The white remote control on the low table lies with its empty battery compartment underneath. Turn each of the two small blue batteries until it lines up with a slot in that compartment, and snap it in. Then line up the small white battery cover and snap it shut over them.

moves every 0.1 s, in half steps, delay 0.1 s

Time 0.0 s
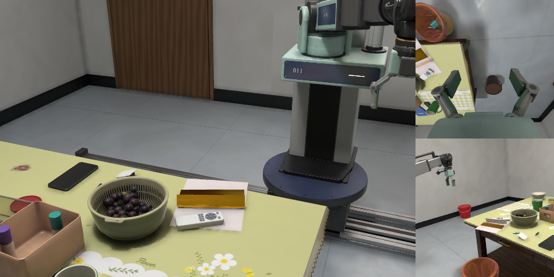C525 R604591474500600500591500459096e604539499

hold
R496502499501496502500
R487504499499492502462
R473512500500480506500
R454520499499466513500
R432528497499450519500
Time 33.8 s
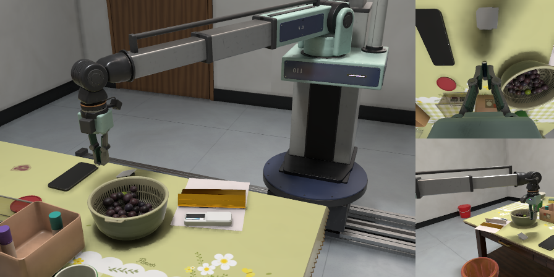C525 R435633504501600500586499449009e453575520

R633492428500576500500
R635494428500576500500
R637498427500576500500
R637502425500576500500
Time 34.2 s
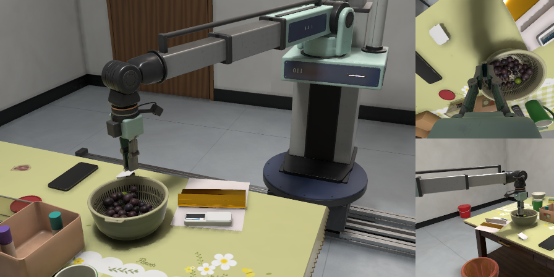C525 R457632492500600500557500418009e474574510

R636504423500576500500
R634506424500576500500
R626516430499572498500
R609532439499564498500
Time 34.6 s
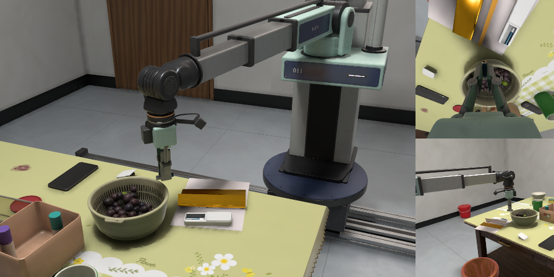C525 R477633480499600500522500402009e494575499

R580560458499546498500
R547582476500526500500
R521584492
R504572499
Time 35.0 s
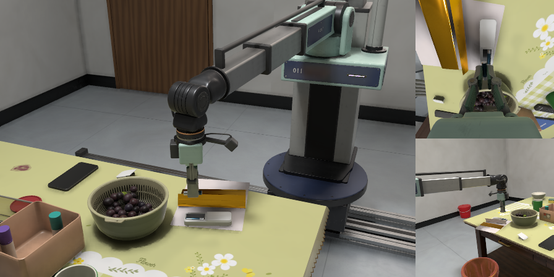C525 R490643473500600500496500400009e503585494

R500550500
R498532501
R500516500
hold
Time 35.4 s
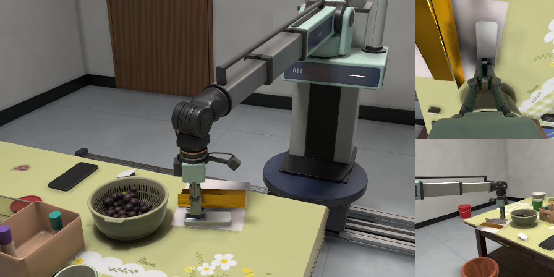C525 R490651473500600500496500400009e503591494

hold
hold
R501504502500506500500
R503506503500510500500
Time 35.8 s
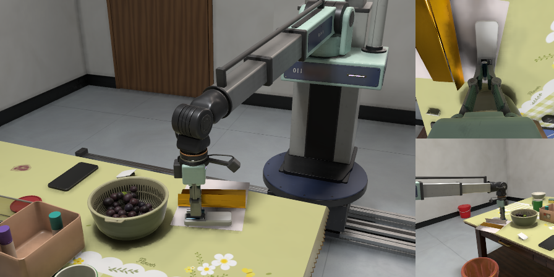C525 R490652473500600500496500400009e503592494

R503510503
R502510501
R500510500
R500506500
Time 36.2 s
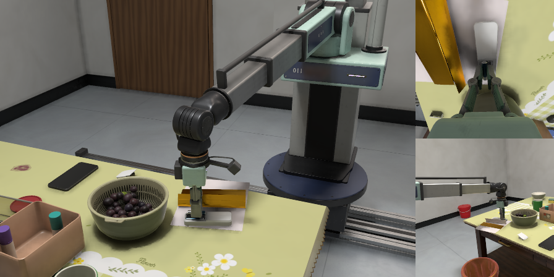C525 R490653473500600500492500400009e503593495

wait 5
R500502500
hold
hold
R500496500
R500492500
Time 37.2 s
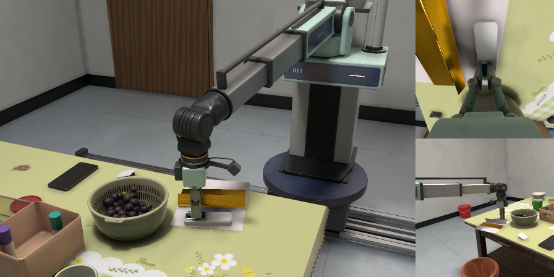C525 R490654473500600500492500400009e503593495

hold
hold
R496500501
R494502502
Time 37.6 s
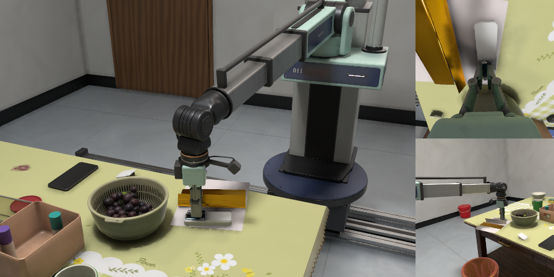C525 R490653474500600500492500400009e503592495

R494504502
R498506501
R500506500
hold
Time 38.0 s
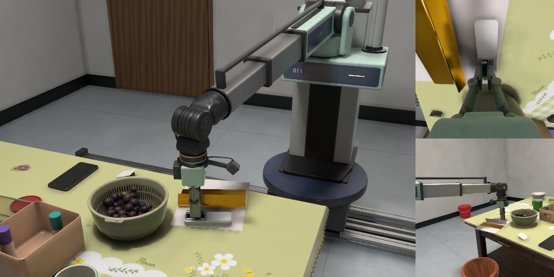C525 R489653474500600500492500400009e503593495

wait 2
R500502500
hold
R500504500
R500502500500500500506
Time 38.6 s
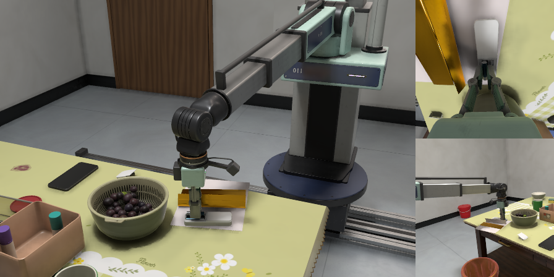C525 R490654474500600500492500400009e503593495

hold
hold
hold
hold
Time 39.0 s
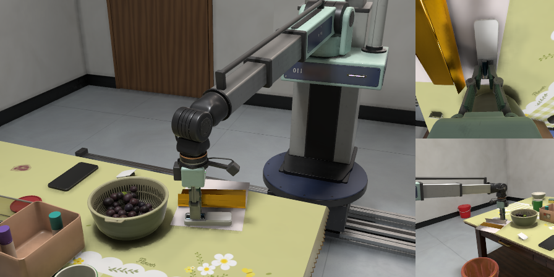C525 R490654474500600500492500400015e503593495

R500496500
R500490500
R499488498
R499490496
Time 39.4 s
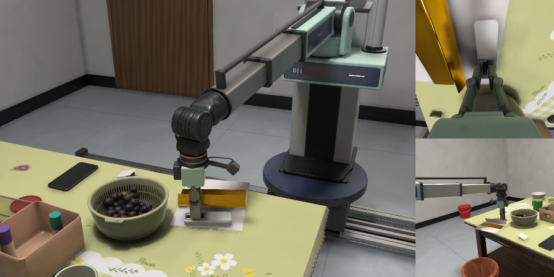C525 R490653474500600500492500400015e503592495

hold
hold
R498500501500500500485
hold
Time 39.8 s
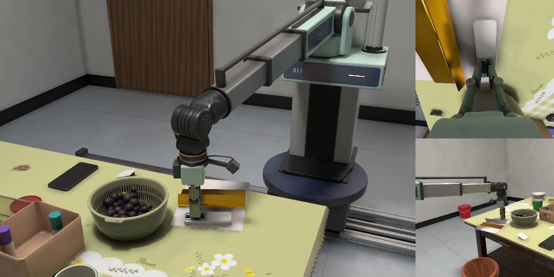C525 R489652473500600500492500400015e503592494

hold
R500500500
hold
hold
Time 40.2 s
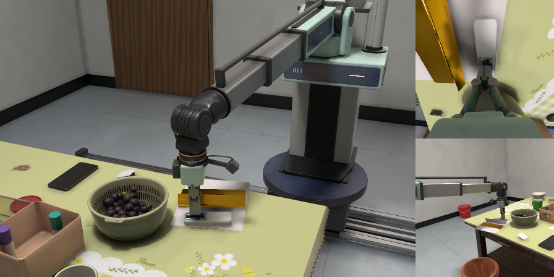C525 R489652473500600500492500400000e502592494

R500504500
R500508500
R500512500
R500514500
R500512500
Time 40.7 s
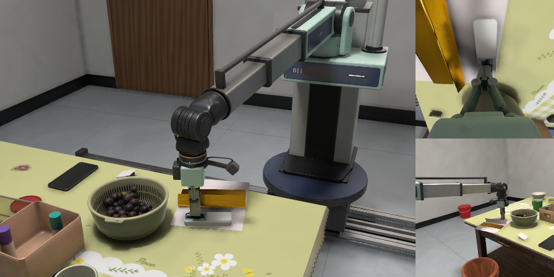C525 R489654473500600500492500400000e502593494

R500512500
R500510500
hold
hold
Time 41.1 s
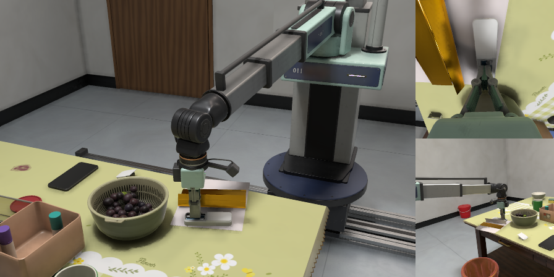C525 R489655473500600500492500400000e502594494

hold
R500494500
R498476501
R498442501
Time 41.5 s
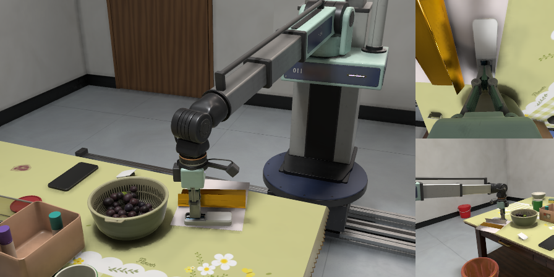C525 R489653473500600500492500400000e502593494

R494410502
R480394518499504496500
R461400538498508494540
R433430565495512489540
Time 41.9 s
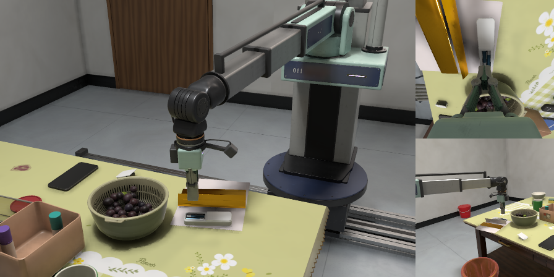C525 R486638476501600499490500401000e499579497

R412462584494514487540
R397484598496516485540
R393494606495518483533
R392498608495518483500
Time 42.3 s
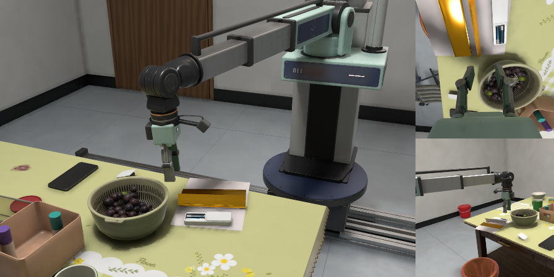C525 R471633491509599496481498402055e482575512

R391502611495518483500
R390504609497518482500
R388504609497518482500
R388502609497518482500
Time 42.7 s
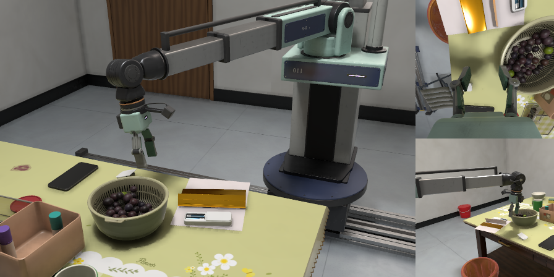C525 R450633511520598491469498405058e461576530

R392502608497516484500
R402514601499516484500
R421530585500514485500
R454556557499510490500
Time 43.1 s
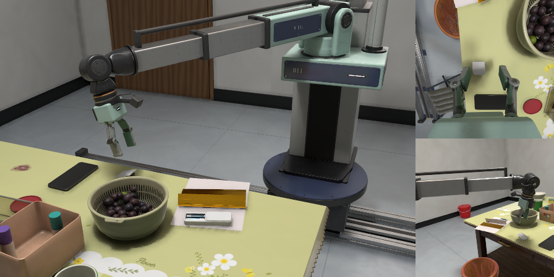C525 R435636528528595488461500408058e441579547

R485572527
R508570506499502498500
R513556496
R509532495
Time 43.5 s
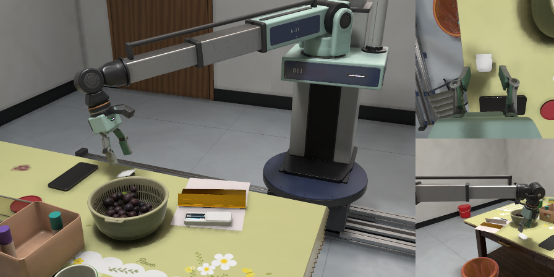C525 R435647529530595487459500409058e439589550

hold
hold
hold
R501510502
R501520502
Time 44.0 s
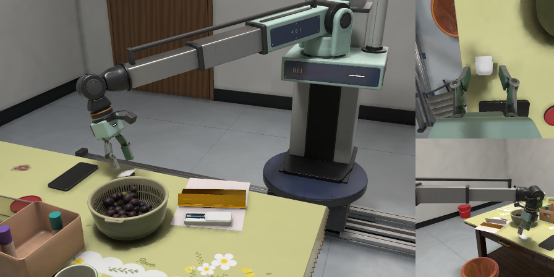C525 R435648529529595487459500409058e439591550

R503534503500502500500
R504540501
R506538500
R506532500
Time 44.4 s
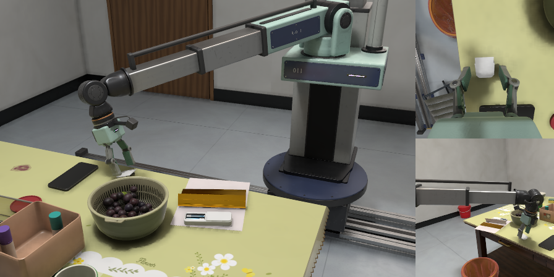C525 R436654529529595487459500409058e440597550

R504518499
R502508499500500500476
hold
hold
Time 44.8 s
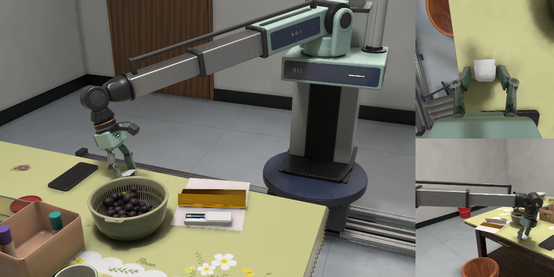C525 R436656529529595487458500409042e440599550

hold
R500498500
R500488500
R502474499
R500446500
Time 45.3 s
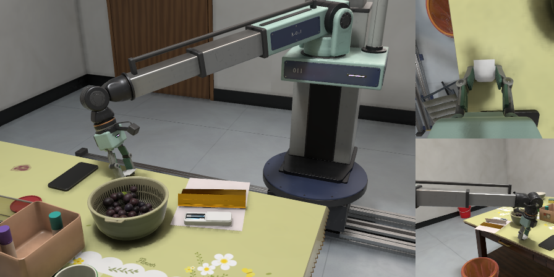C525 R436655529529595487458500409042e440597550

R502420499
R509396489501498502500
R526390474501496504500
R550414444502490508500
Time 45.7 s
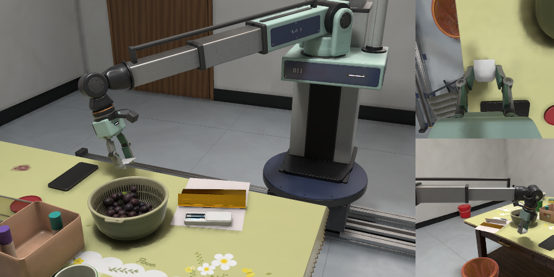C525 R437642528529595487459500409042e442584549

R574448418501486512500
R592480400503482516500
R599494394503482518500
R600498392503482518500
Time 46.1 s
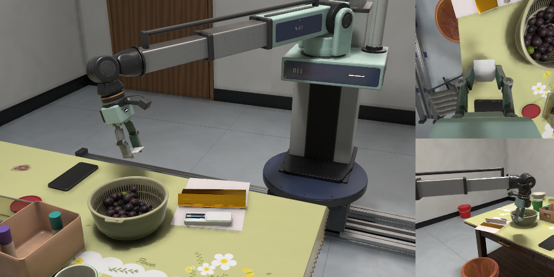C525 R449633515523597491466499406042e458577534

R600500392503482516500
R601498389503482516500
R601498389503482516500
R601500389503480518500
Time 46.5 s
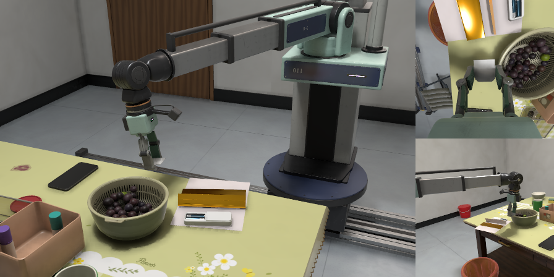C525 R468633495513599495478498402042e477575516

R599504390504480515500
R595512396504482515500
R585524405504484513500
R564550434503488510500
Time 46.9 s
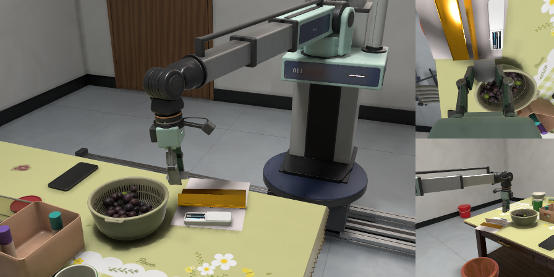C525 R482634479505600498488499401042e496576499

R539572462
R518578484
R507566496
R502546499
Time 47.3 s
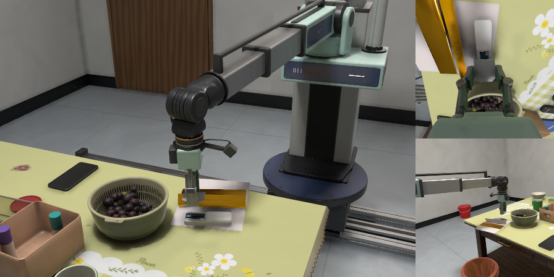C525 R489645472502600500492500400042e501587494

R500528500
R500514500
R500506500501500502500
hold
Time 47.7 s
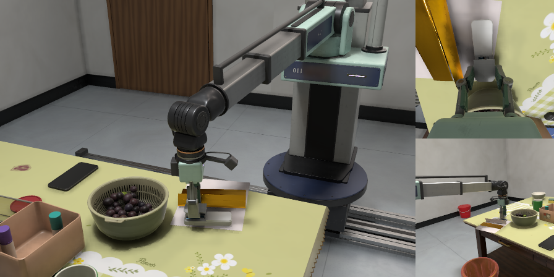C525 R489650472502600499492499400042e501590494

hold
hold
R496506501
R493512504
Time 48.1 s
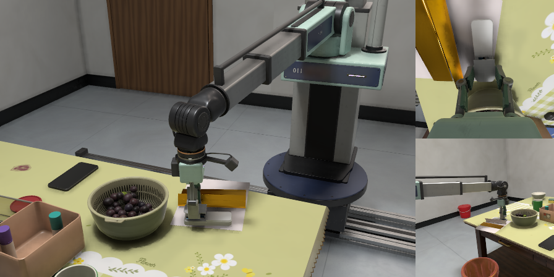C525 R489650472501600500492500400042e501590493

R495518504
R499520502500498500500
R500520500
R500520500
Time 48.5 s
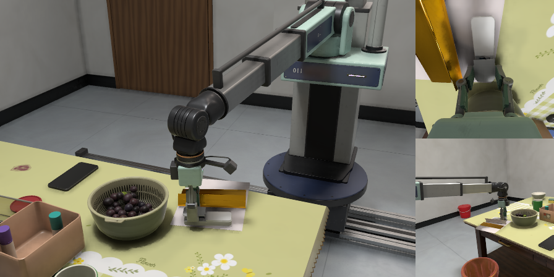C525 R488653473501600500492500400042e501593494

hold
R502508501
R504502501
R506500500
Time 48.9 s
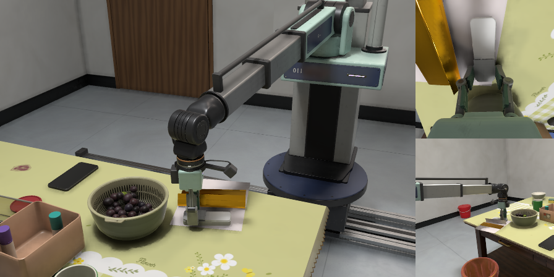C525 R489655473501600500493500400042e501594494

R504502499
R502504499
R500508500
R500508500
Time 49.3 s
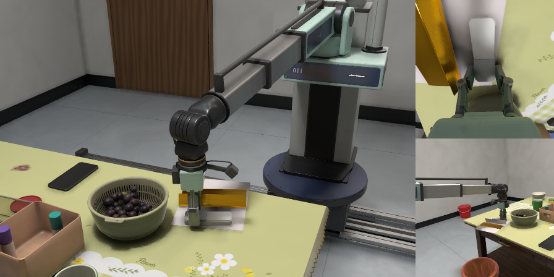C525 R489656473501600500493500400042e502595494

R500510500
R500512500
R500514500
hold
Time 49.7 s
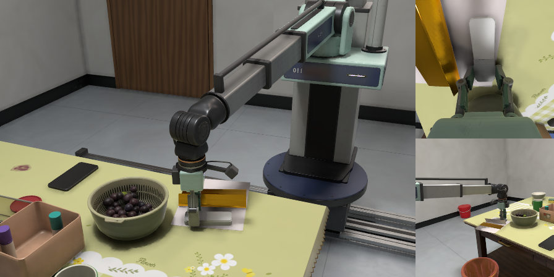C525 R489656473501600499493500400042e501595494

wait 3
R500510500
R500506500
R500502500500500500514
R500500500500500500511
hold
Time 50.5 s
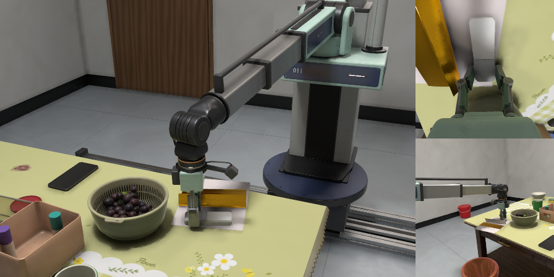C525 R489656473501600500493500400043e501595494

hold
hold
hold
R500500500501500502500
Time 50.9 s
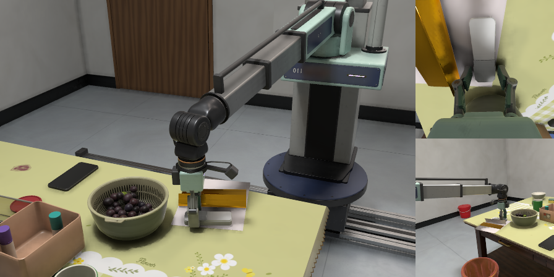C525 R489656473501600500493500400053e501595494

R506500498500500506500
R514500498500500515500
R530498497502500529500
R544496500502500543500
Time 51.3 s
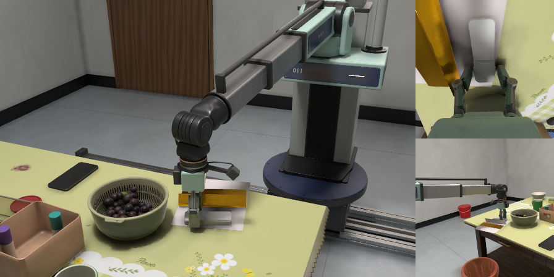C525 R491656472494600500492500400053e507595494

R556496498504500557500
R562498497504500563500
R561502495504500563500
R557504496503500560500
